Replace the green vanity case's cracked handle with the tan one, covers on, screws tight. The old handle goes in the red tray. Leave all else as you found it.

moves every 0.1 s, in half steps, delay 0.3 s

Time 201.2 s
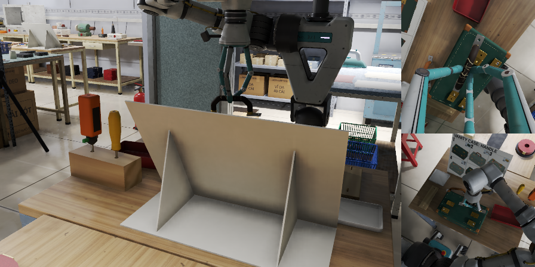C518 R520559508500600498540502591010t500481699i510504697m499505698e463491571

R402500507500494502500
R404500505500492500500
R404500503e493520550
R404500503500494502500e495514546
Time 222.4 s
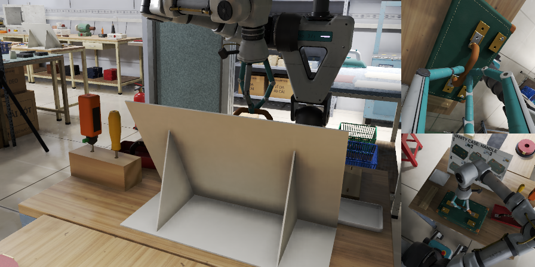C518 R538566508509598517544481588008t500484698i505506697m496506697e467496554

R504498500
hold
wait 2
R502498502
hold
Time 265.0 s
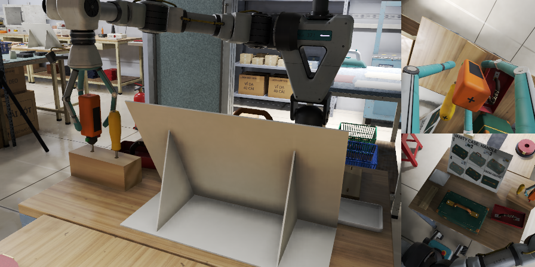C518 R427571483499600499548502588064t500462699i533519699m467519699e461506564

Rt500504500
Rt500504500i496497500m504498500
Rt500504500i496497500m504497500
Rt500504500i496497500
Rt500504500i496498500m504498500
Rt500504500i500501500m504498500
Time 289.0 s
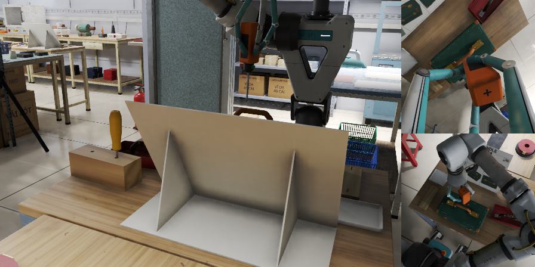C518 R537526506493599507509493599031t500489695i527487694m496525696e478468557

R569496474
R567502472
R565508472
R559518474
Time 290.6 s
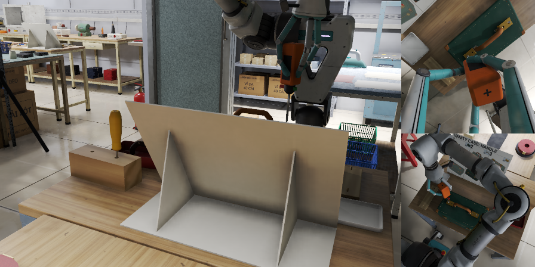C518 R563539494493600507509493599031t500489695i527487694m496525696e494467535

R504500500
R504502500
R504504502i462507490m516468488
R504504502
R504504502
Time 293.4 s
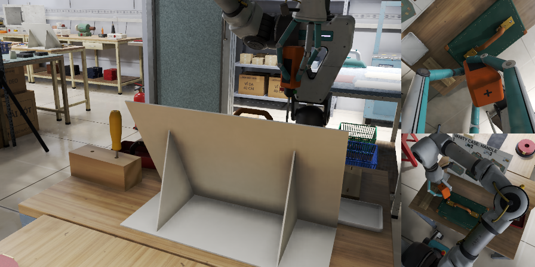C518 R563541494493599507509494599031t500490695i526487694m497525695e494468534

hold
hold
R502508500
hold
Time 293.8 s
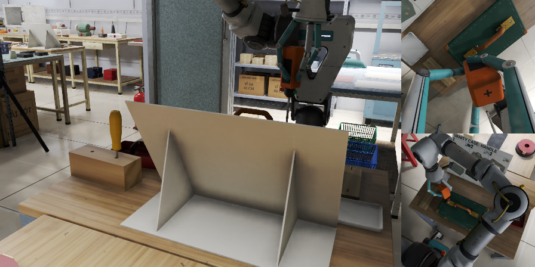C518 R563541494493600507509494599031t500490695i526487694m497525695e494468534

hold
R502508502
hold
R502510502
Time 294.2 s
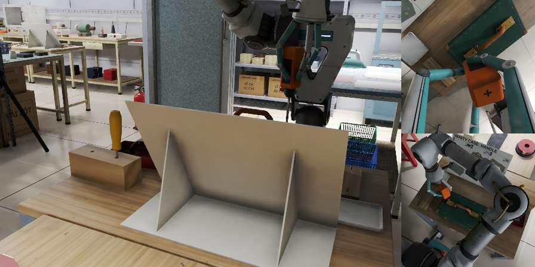C518 R563541494493600507509494599031t500490695i526487694m497525695e494468534

hold
hold
Ri462509491m514466489
hold
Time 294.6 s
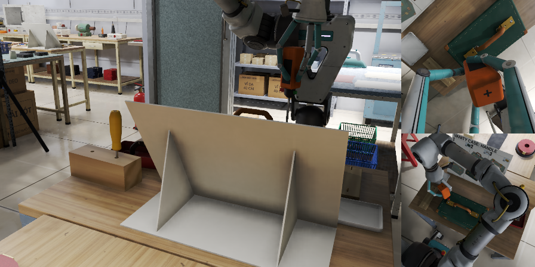C518 R563541494493599507509494599031t500490695i526487694m497525695e494468534

hold
hold
hold
R500508502i462511491m511464490
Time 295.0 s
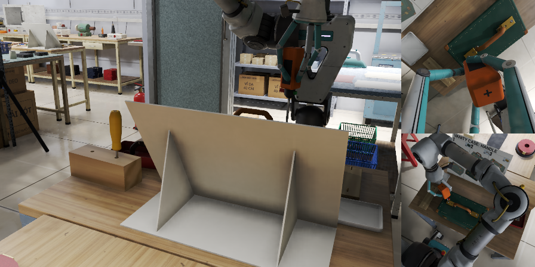C518 R563542494493600507508494599031t500490695i526486693m497525695e494469534

hold
R498508502i463513493m509461490
Ri464515494m507458490
hold
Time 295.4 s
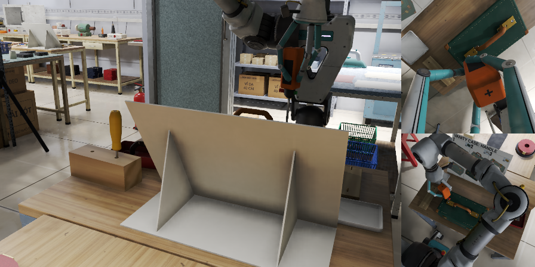C518 R563542494494600507507493600031t500491694i525485692m500527694e494469534

Ri464516495m506456490
hold
Ri464517495m506455489
hold
Ri464518495m505453489
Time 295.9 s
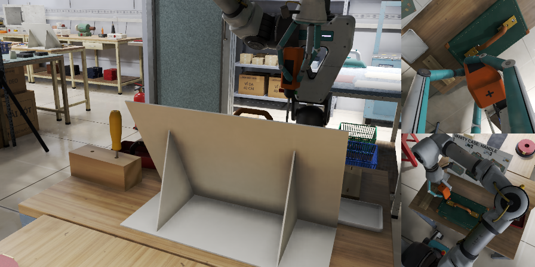C518 R564542494495600507506493600031t500492694i524484691m501528694e494469534

R498504502
R498502502i464519495m505452488
hold
Ri464521496m505451488
Rt501514494m504450488
hold
Rt501515494i463522495m504449487
R498502500
Rt501515494i463523496m504447487
R500500502500500504500
R500498502500494504500t501515494i463524496
R502498504500490504500
R502496504500488504500
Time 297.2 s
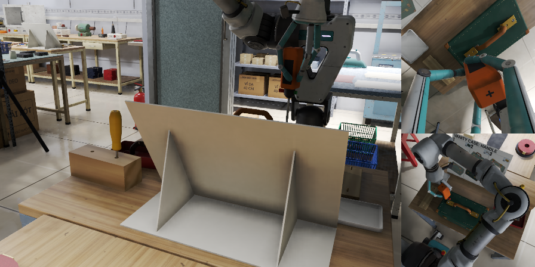C518 R563542494495600507507493600031t500492694i524484692m501528694e494469534

R504496504500488504500
R504494504500488504500t501515494i462524495m505447486
Rt501516493
hold
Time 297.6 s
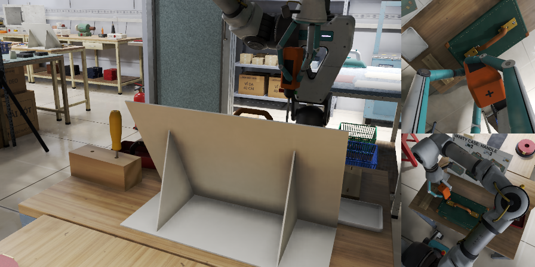C518 R563542494494600507501493600030t500492694i525485692m500527694e494470534

hold
Rt501517493i461525494
hold
hold
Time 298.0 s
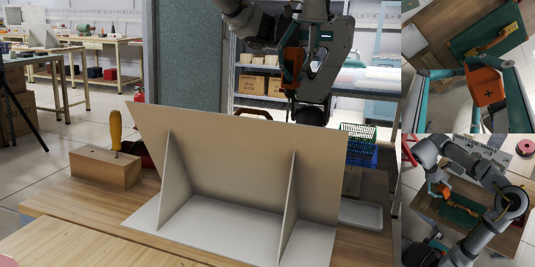C518 R563542494493600507496493600030t500491694i525485693m498526695e494470534

R504492502
R504488502
R504486502t501517493i460526494
R504482502
R504478500
R504474500
R504470500t500516493i465510491m514468488
R504472502
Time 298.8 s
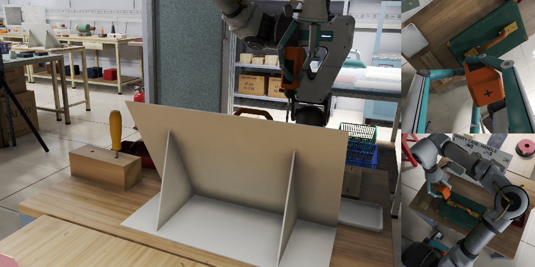C518 R564541494493600507496493600030t500491695i524484693m498526695e494469534

R504484502
hold
Ri467510492
hold
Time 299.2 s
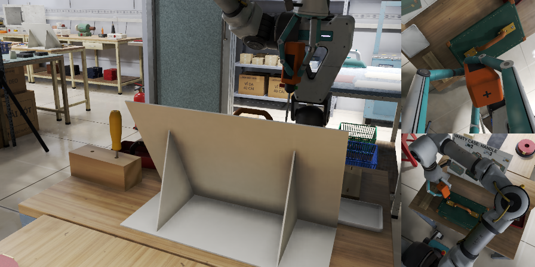C518 R564538494493600506496493600030t500490695i524484693m497526695e495468534

hold
R502494500
R504490500
R504480500500502500500
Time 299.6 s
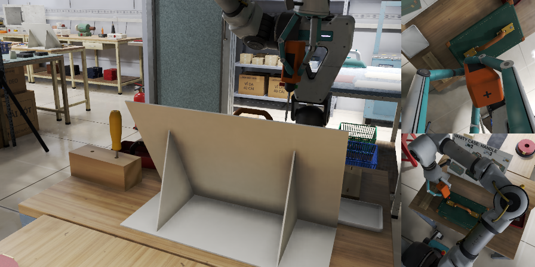C518 R563537494492599507497493600030t500491695i524484693m497526695e495468534

R504470502500504500500
R496464500500508500500
R484462496500510500500
R468464489500514500500
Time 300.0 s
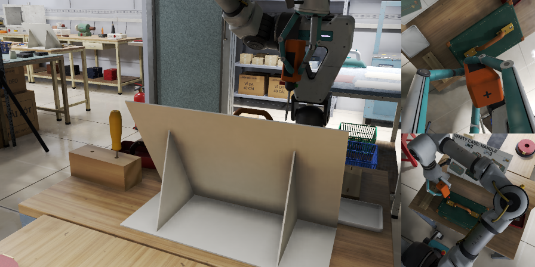C518 R564536494493599507497493600030t500491695i524484693m497526695e495467535

R454466483500518500500
R437470478500520500500
R421472476500524500500m515467488e465502537
R407476477500526502500
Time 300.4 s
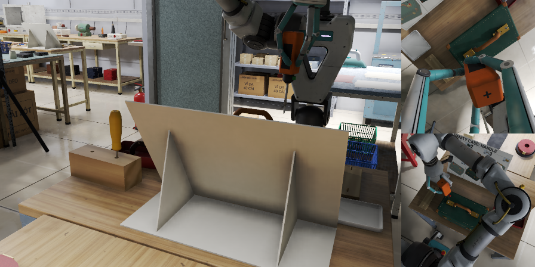C518 R560530493493600507504493600030t500491695i524484693m497526695e494466537

R396480483498528502500
R392486491498528502500
R390492497498530500500
R392496503500530500500
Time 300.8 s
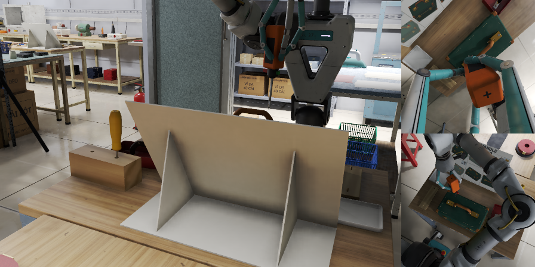C518 R548527490495600508516493599030t500491695i524484693m497526695e490466542

R396498505500530500500
R394498507500530502500
R392498509500530502500e460520555
R390496511500530502500e462520555
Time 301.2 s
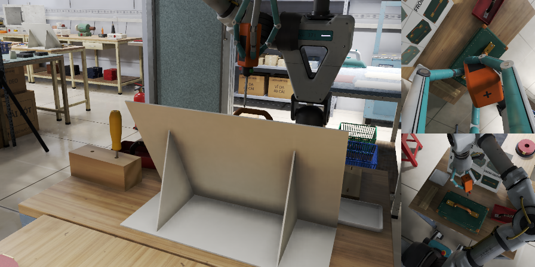C518 R529527489497600508533494594030t500491695i524484693m497526695e480470552

R390496509500530500500e466518553
R392496509500530500500
R392496507500530500500
R392498507500530502500
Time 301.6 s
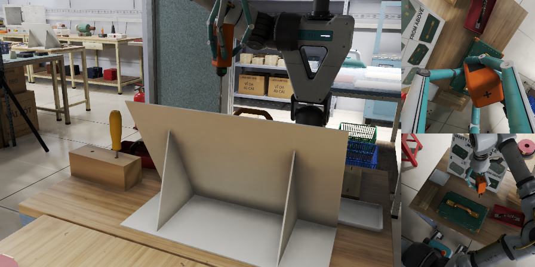C518 R514527490498600508546494588030t500491695i524484693m497526695e475472558

R392498505500532502500
R392498507500532502500
R392496505500530500500
R390496507500530500500i467511493m515466488e487514524
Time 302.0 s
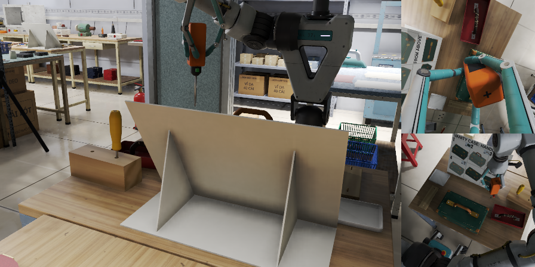C518 R497527491500600508560494580030t500491695i524484693m497526695e471475565

R390498507500530500500e489512520
R390498507500530502500e492510514
R392496505500530502500e494512508
R392494505500530502500e496512502
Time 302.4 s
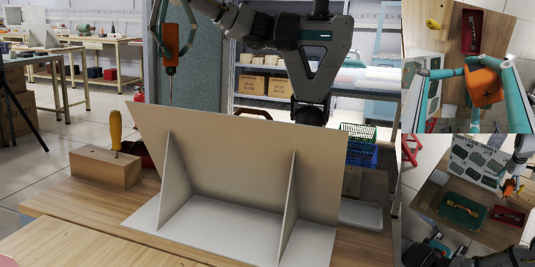C518 R479527492502600508573493568030t500490695i524484693m497526695e468478569

R392494505500530500500e498510492
R394496505500530500500e500510488
R396500503500530502500
R404512491500528502500
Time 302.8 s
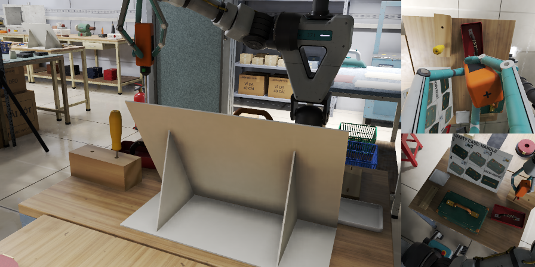C518 R460527493504600507584493554030t500490695i524484693m497526695e467480571

R413524477500526502500
R423540462500522502500
R431552452500520502500
R438560446498520502500
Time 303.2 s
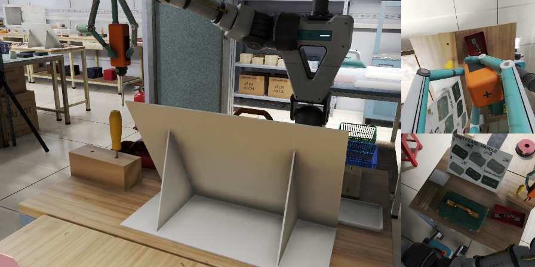C518 R444529492505600507591493540030t500490695i524484693m497526695e467481566

R442562446498518502500
R451560457500516502500
R465558467500512502500
R481554479500508502500
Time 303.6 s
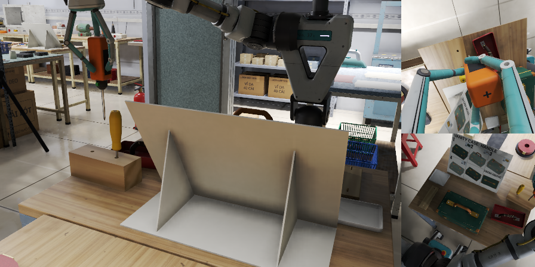C518 R434537484506600506595492531030t500490695i524484693m497526695e469485557

R490548490
R498540496
R502534502
R506526502
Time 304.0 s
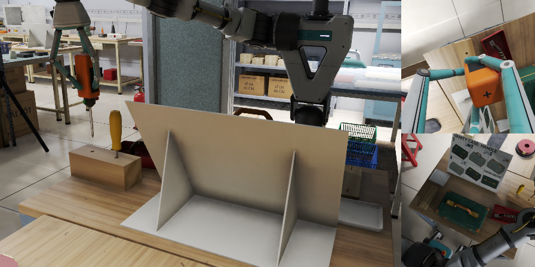C518 R428547479506600506597492525030t500490695i524484693m497526695e473492546

R506518504
hold
hold
hold
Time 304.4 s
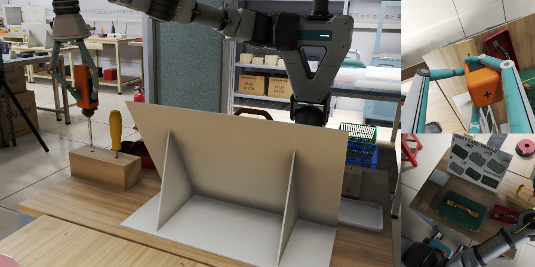C518 R427553478506600505597493524030t500490695i524484693m497526695e471495547

hold
hold
hold
hold
R508494504
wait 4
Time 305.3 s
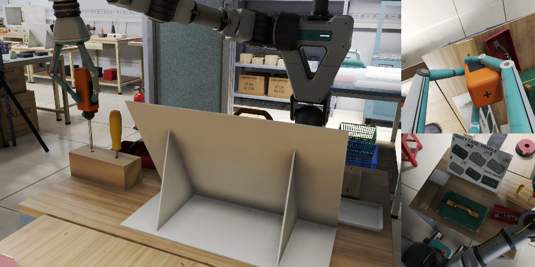C518 R427554478506600505597493524030t500490695i524484693m497526695e471495548

R506498504
R504502504
R504506504
R504508504
R504510502
R506510502
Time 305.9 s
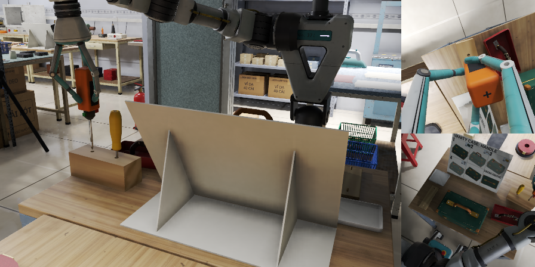C518 R427555478506600505597493524030t500490695i524484693m497526695e470496548

R506510500
R506510500
R506508502i468512493
R506508502
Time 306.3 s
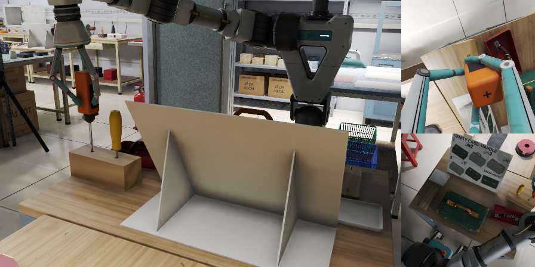C518 R427557478506600505597493524030t500490695i524484693m497526695e470497548

R506508502
R506510502
R506510504
R506510504
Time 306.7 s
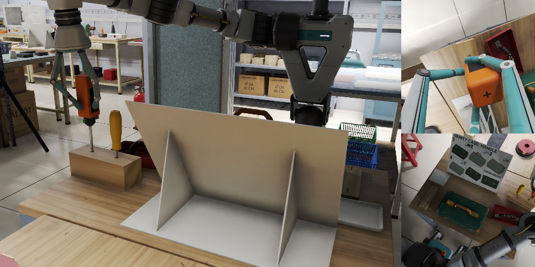C518 R427559478506600505597493524030t500491695i524484693m497526695e470498549

R504510504
R504510502
R504510502
R504510504
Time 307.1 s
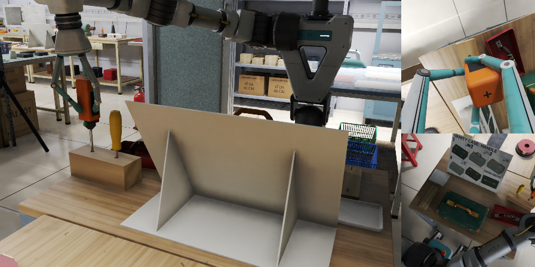C518 R427562478506600505597493524030t500491695i524484693m497526695e469499549

R506508504
R506508504
R506508502
R506510502
